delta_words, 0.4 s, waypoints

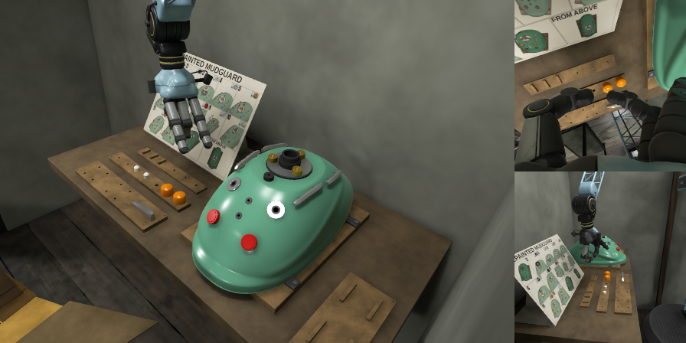R -172 475 836, 8 98 -16, 47 -18 -87, 20, tips 0 -23 158, 30 123 159, 0 21 160, -30 122 159. Base. Camera 626, 4 57 82, 100 -7 0

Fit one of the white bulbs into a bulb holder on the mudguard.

R left 136 down 94 away 22 tipaway 7 cw 9 tipleft 3t500500501i500503498m500500500r500504496
